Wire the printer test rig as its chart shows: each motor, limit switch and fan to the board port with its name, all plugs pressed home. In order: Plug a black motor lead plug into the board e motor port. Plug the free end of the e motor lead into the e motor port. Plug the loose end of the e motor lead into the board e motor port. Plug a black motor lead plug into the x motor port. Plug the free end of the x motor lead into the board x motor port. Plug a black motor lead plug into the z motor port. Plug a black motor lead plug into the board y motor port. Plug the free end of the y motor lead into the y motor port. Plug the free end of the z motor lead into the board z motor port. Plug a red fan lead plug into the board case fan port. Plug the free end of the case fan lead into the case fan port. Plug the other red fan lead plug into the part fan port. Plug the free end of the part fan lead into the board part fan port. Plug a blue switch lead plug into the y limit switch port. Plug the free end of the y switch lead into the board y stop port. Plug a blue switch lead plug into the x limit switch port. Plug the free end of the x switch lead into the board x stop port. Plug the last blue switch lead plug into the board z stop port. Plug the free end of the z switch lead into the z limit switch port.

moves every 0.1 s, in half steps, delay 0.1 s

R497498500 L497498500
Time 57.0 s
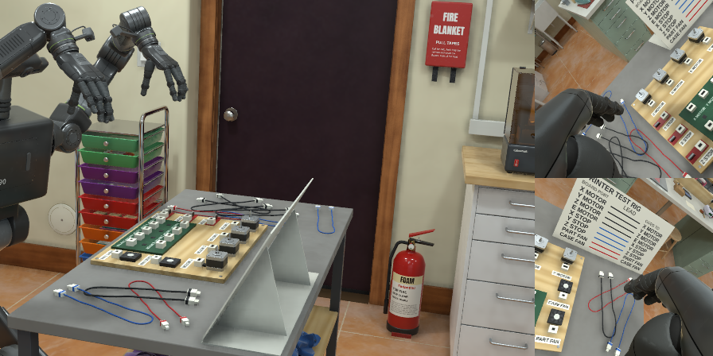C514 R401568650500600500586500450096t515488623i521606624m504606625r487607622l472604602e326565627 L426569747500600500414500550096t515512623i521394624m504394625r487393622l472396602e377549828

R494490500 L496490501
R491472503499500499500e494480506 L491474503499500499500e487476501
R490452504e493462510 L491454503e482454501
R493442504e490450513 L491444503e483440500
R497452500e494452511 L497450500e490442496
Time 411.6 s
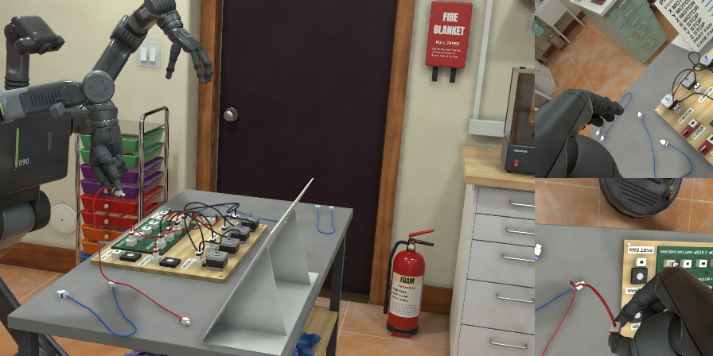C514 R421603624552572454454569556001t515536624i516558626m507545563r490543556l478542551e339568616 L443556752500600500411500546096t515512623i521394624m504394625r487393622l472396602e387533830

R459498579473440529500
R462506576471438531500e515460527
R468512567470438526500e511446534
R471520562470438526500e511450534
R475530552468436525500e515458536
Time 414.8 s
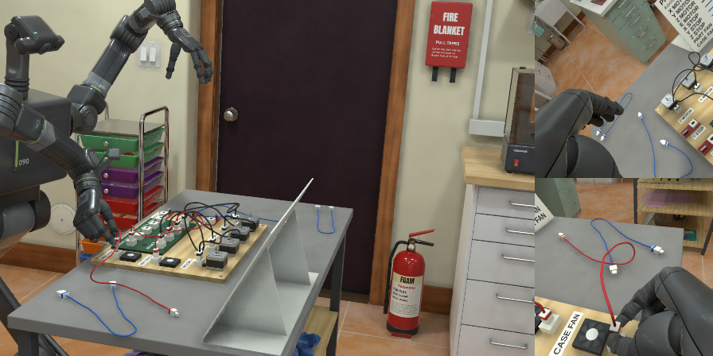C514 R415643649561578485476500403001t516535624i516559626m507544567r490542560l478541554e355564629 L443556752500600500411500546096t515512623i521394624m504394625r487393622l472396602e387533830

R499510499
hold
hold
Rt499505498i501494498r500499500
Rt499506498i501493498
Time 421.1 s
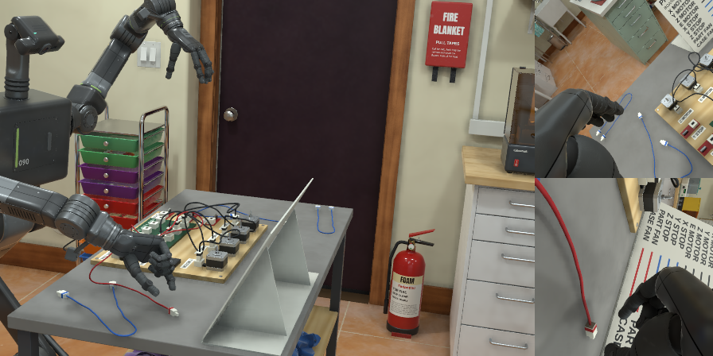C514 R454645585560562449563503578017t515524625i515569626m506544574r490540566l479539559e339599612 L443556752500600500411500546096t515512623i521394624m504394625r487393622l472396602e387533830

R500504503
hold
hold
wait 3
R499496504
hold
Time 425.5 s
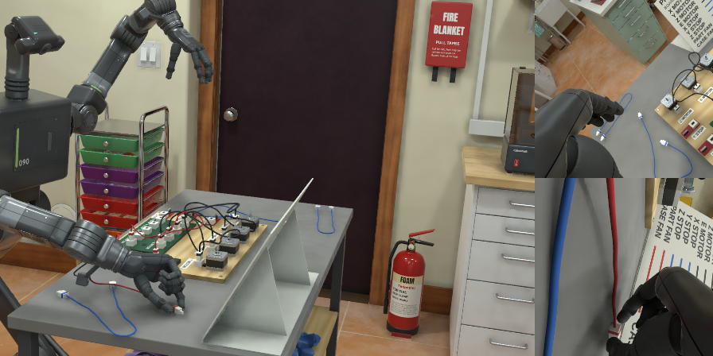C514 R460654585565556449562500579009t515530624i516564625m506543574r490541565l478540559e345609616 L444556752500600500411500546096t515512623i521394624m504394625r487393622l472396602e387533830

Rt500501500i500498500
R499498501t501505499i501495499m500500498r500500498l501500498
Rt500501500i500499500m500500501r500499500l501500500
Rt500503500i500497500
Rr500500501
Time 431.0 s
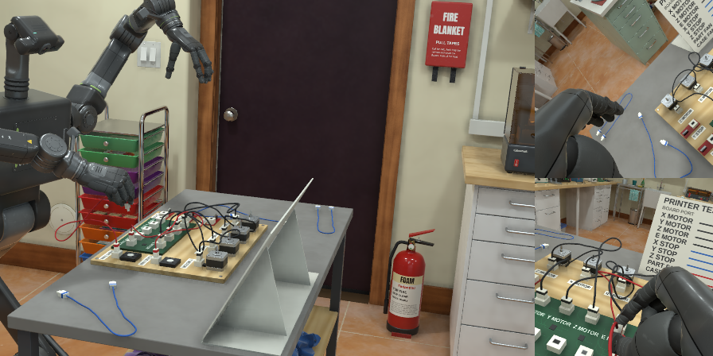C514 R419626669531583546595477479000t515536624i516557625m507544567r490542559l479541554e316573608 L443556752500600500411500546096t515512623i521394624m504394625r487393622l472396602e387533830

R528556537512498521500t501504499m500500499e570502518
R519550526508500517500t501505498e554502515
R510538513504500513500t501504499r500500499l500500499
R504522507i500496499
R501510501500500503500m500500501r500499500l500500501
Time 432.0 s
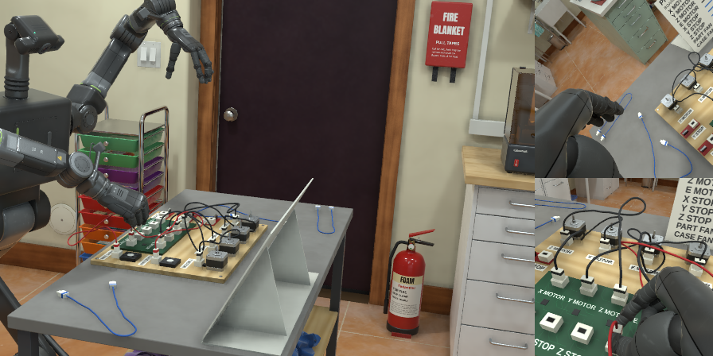C514 R425639677516583554598495479000t515535624i516557626m507544567r490541560l478541555e334573613 L443556752500600500411500546096t515512623i521394624m504394625r487393622l472396602e387533830

hold
R499498499
hold
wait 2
R496504501500508500500
R496508501500514500500
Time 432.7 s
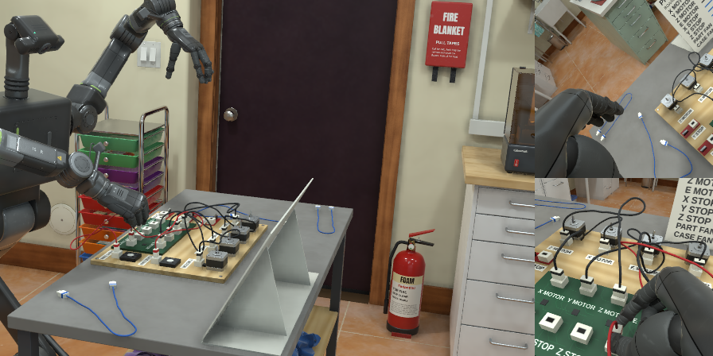C514 R425639677516583554598495479000t515536624i516557626m507544567r490541560l478541555e334573613 L443556752500600500411500546096t515512623i521394624m504394625r487393622l472396602e387533830

R496508501500512500500
R499506501
R499508501t500504499i501495499r500500501
R499510501
R497508500
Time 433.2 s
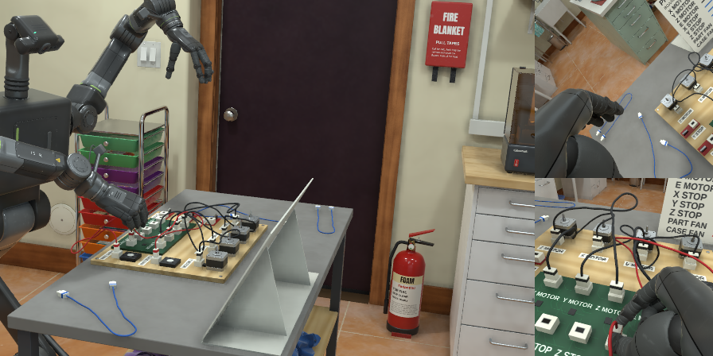C514 R425642677520583552596495472000t515536624i516557626m507544567r490541560l478541555e334578611 L443556752500600500411500546096t515512623i521394624m504394625r487393622l472396602e387533830

R499504499t500506499i501494498
Rt500507498i501493497m500500499r500501499l501500499
R499502501t500508498i501492497r500501498l500500498
Rt500510497i501491497m500501498
R499504501499504501500t501515495i502486495
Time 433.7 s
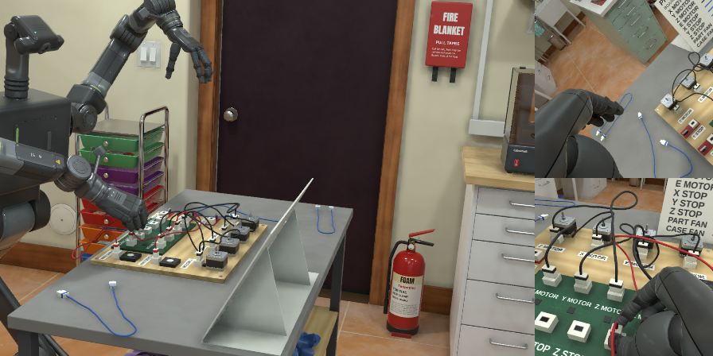C514 R425642677520583552596495472000t515536624i516556625m507544567r490542559l479541554e334579611 L443556752500600500411500546096t515512623i521394624m504394625r487393622l472396602e387533830

R499506501494510503500t502521492i504480491m500500498r500501499l500501499
R497508503494510503500t502522492i504479491m500500498r500501498l500501498
R497512503
R499516501499502501500m500500498
R497518500
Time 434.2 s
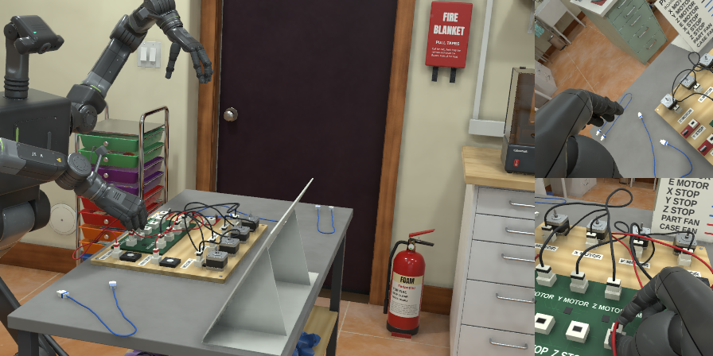C514 R425643677522585549594495467000t515537624i516556625m507545564r490543556l478542551e335580611 L443556752500600500411500546096t515512623i521394624m504394625r487393622l472396602e387533830

R497518500
hold
R500510500
R500506500
R499504501
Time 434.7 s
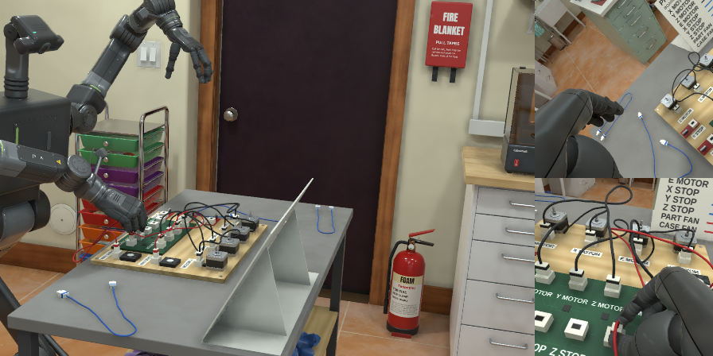C514 R425644677522585548594494467000t516537624i516556625m507545563r490543556l478542551e335581611 L443556752500600500411500546096t515512623i521394624m504394625r487393622l472396602e387533830

R499502501
R499500501
hold
hold
hold
hold
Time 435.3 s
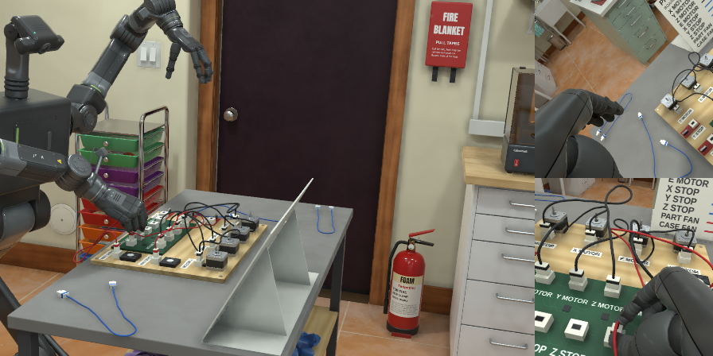C514 R425644677522585548594495467000t515537624i516556625m507545563r490543556l478542551e335581611 L443556752500600500411500546096t515512623i521394624m504394625r487393622l472396602e387533830

hold
R499498501
R497496500500500500500t502517493i503483493m500500501r499500501l501500501
Rt501506497i501495497m500499505r499499502l501498503
R499494499t500495500i499506500m499499510r500498505l501498507
R496488493t500492500i499509500m499499506r500498509l501498507
R492478483t500492500i499509500m500500503r500498509
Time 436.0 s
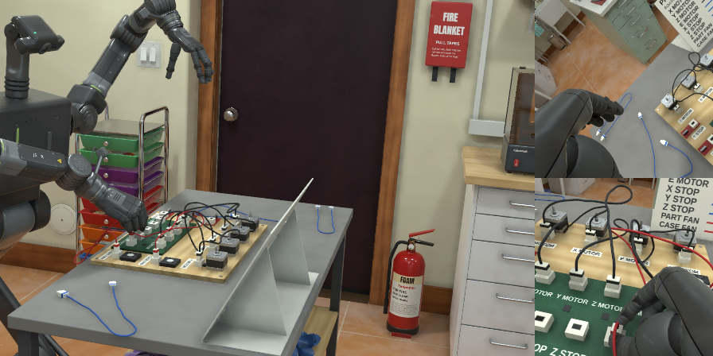C514 R425644677521585548594495467000t515536624i516557625m507543568r490542558l478540554e335580611 L443556752500600500411500546096t515512623i521394624m504394625r487393622l472396602e387533830

R486460469499500499500i499505500m500500502r500499507l500500502e466464497 Le501500499
R484440457493502496500t500498500l500500501e451450495
R481426449478502488500m500500502r500500501
R478422449461504482500m500500502r500500499
R478420446449504479500t500501500
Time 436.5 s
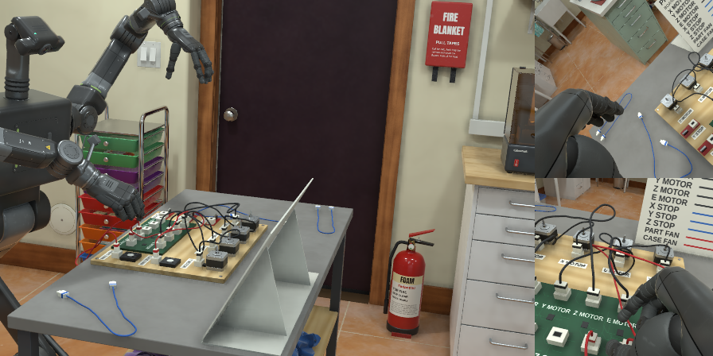C514 R422633668525587542594489466011t515528624i515565625m506543573r490540567l479539559e326572610 L443556752500600500411500546096t515512623i521394624m504394625r487393622l472396602e387534830

R480422447445506478500e458466502
R484426440448506481500e456464504
R486426433452504482500
R486432422459504487500
R487434415465504490500
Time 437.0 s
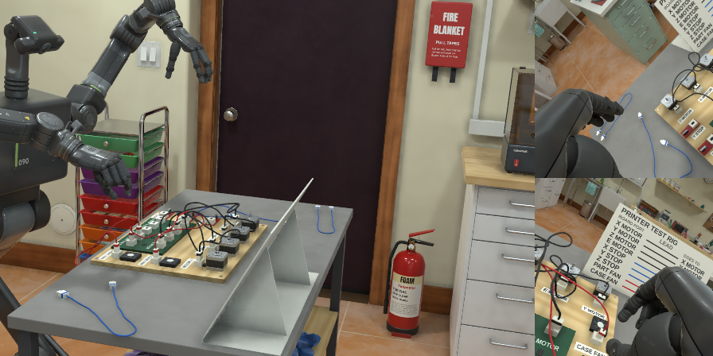C514 R418613652542591500588460474011t515529624i515565625m506543574r490540566l479539559e313564611 L443556752500600500411500546096t515512623i521394624m504394625r487393622l472396602e387533830

R487438406470504492500
R489442402477502494500e442522492
R490446401483502497500e448526492
R492448397487502498500
R493450395492500497500e462528495
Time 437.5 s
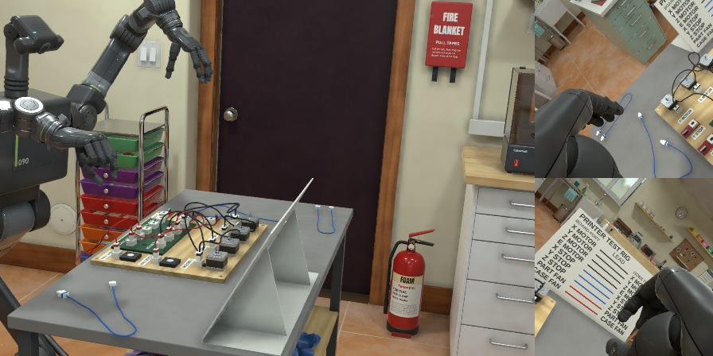C514 R415598627547585478584449483011t515529624i515565625m506543574r490540566l479539559e299567609 L443556752500600500411500546096t515512623i521394624m504394625r487393622l472396602e387533830

R493454392494500497500
R495458391
R496458395
R497466417
R497478445
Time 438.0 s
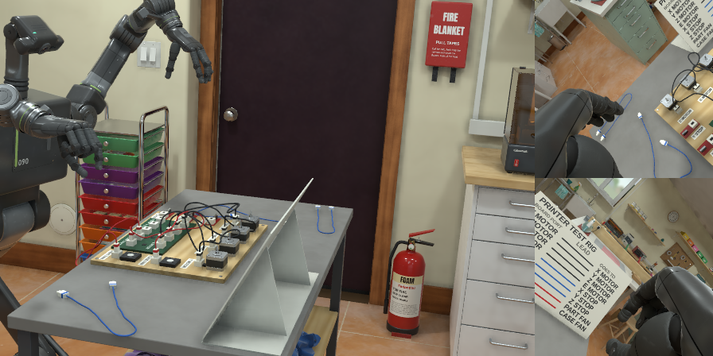C514 R413587600548584475584447485011t515529624i515565625m506543574r490540566l479539559e292572609 L443556752500600500411500546096t515512623i521394624m504394625r487393622l472396602e387533830

R499490473
hold
hold
hold
hold
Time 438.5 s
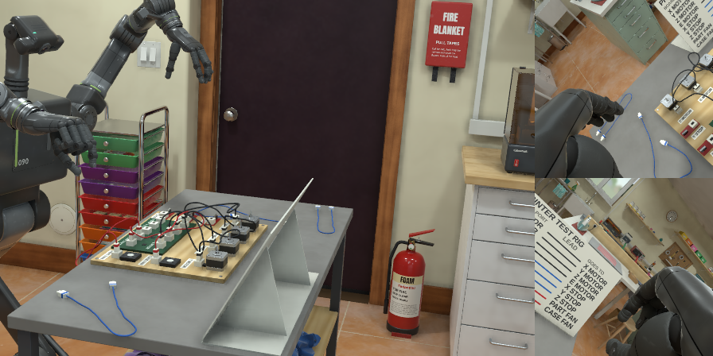C514 R413584592548584474583447485011t515529624i515565625m506543574r490540566l479539559e292572608 L443556752500600500411500546096t515512623i521394624m504394625r487393622l472396602e387533830

hold
hold
R500498503
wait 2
R501498501
hold
L501498501
L508498500499500499500
L523498498494500494500
L538496494492502489500
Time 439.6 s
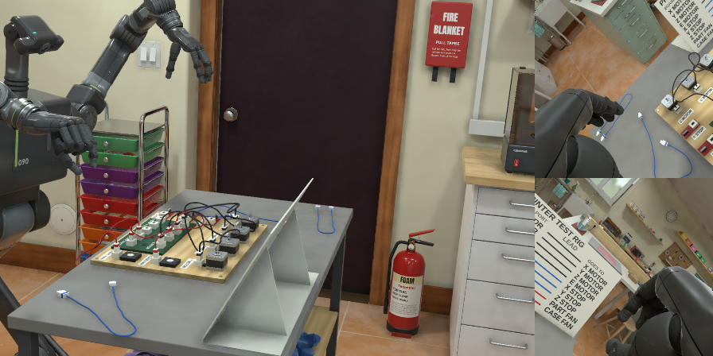C514 R413584592548584474583447485011t515529624i515565625m506543574r490540566l479539559e293572609 L444556752500600500411501546096t515512623i521394624m504394625r487393622l472396602e388533830

L555494491489502486500
L569494491488502481500e514506497
L585494493485504476500e517508497
L598490494485504470500e521512499
L609490497485504464500e527516499
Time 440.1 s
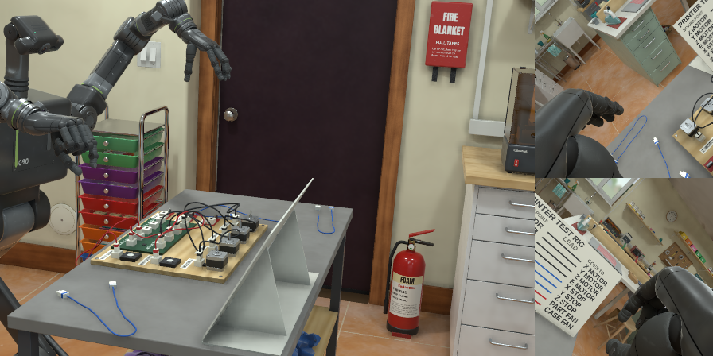C514 R413584592548584474583447485011t515529624i515565625m506543574r490540566l479539559e293572609 L459555749514599490414517547096t515512623i521394624m504394625r487393622l472396602e391535829

L615490503485506462500e530518499
L617490509487506457500e531520500
L617492515491508453500e531522500
L614494520494510450500e533526499
L609498523497512448500e533528499
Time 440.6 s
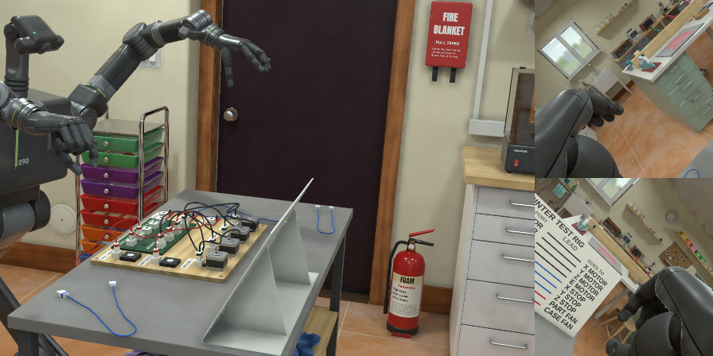C514 R413584592548584474583447485011t515529624i515565625m506543574r490540566l479539559e293572609 L489552749544587478427549548096t515512623i521394624m504394625r487393622l472396602e399539829

L597504526501512446500e531528500
L583510528507514446500e530528502
L569518528509516449500e530528502
L556524526512520452500e528530500
L542532526516522454500e527532502
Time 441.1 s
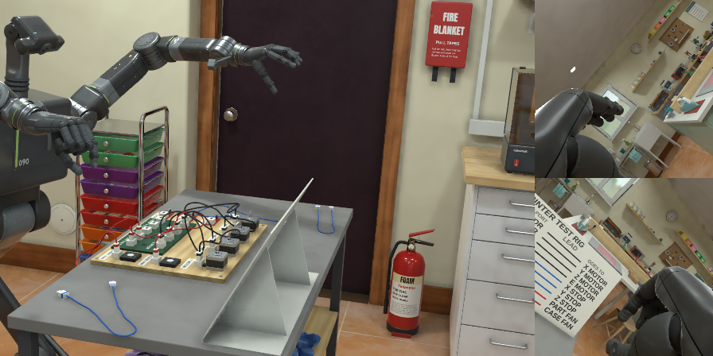C514 R413584592548584474583447485011t515529624i515565625m506543574r490540566l479539559e293572609 L514553755575560473462573557096t515512623i521394624m504394625r487393622l472396602e407547829

L529538525516524456500e525534503
L515544519516524462500e523530503
L504552516518524466500e520528503
L496552515517524469500
L490552515517524475500
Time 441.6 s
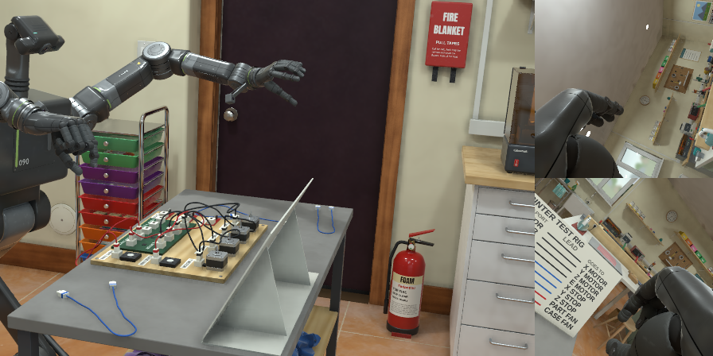C514 R413584593548584474583447485011t515529624i515565625m506543574r490540566l479539559e293572609 L521563759586536463501570571096t515512623i521394624m504394625r487393622l472396602e413554829

L484548512514524480500
L483544511513522485500
L483536508510518487500
L486528508509512492500
L489520505506508494500
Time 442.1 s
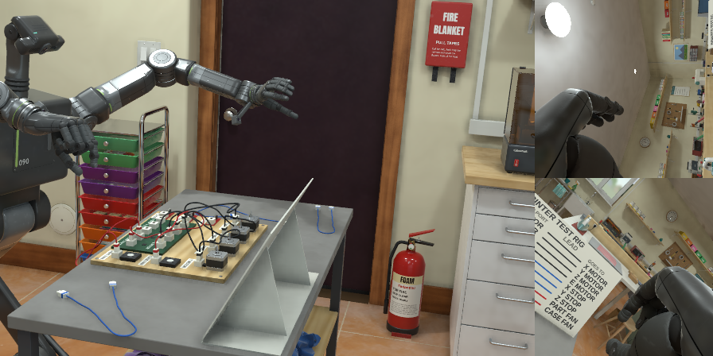C514 R413584593548584474584447485011t515529624i515565625m506543574r490540566l479539559e293572609 L518575762583527450527558577096t515512623i521394624m504394625r487393622l472396602e416559830

L493508504
L496502501
Le500492494
hold
hold
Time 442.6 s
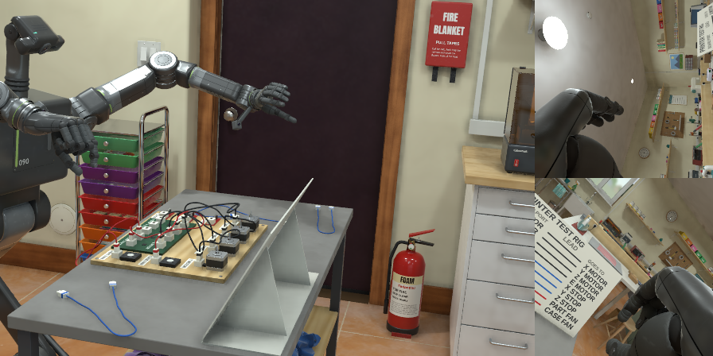C514 R413584593548584474584447485011t515529624i515565625m506543574r490540566l479539559e293572609 L517579763582526448531556577096t515512623i521394624m504394625r487393622l472396602e416560830

hold
hold
L496496501
L496494501
hold
hold
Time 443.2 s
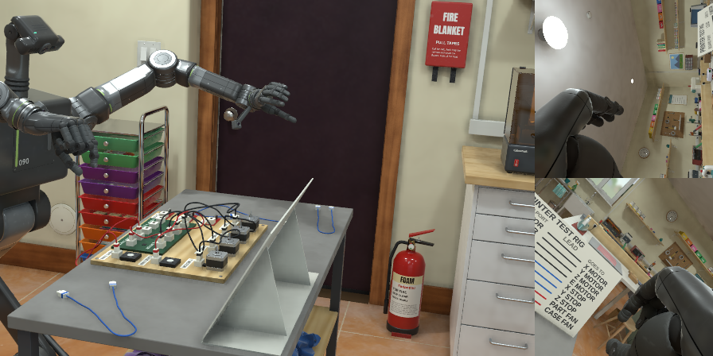C514 R413584593548584474584447485011t515529624i515565625m506543574r490540566l479539559e293572609 L517578763582526448531556577096t515512623i521394624m504394625r487393622l472396602e416560830

hold
L477498511
L456496523
L431496539
L414496547
L413498545500502500500
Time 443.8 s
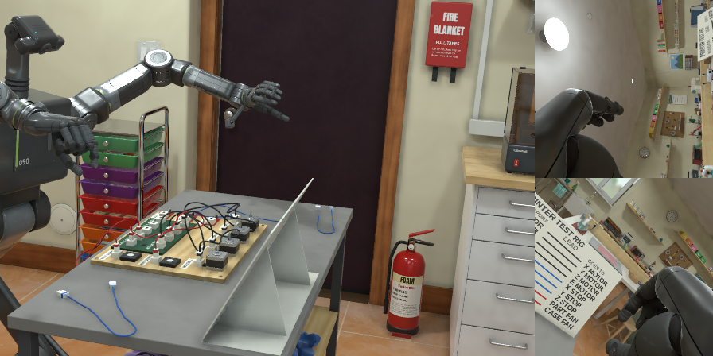C514 R413584592548584474584447485011t515529624i515565625m506543574r490540566l479539559e293572609 L509578767582526448531556577096t515512623i521394624m504394625r487393622l472396602e409560838

L427498537e437508550
L454500522e459498526
L479498510
L496498501
hold
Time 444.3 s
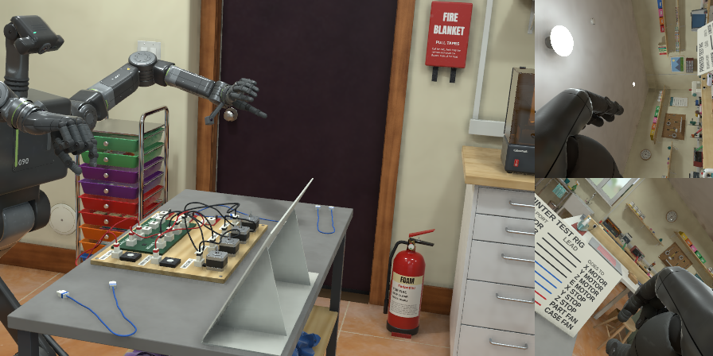C514 R413584593548584474583447485011t515529624i515565625m506543574r490540566l479539559e293572609 L494578775581525448532556577096t515512623i521394624m504394625r487393622l472396602e396563850

hold
hold
hold
Le501516507
Le501542518
Le502556523
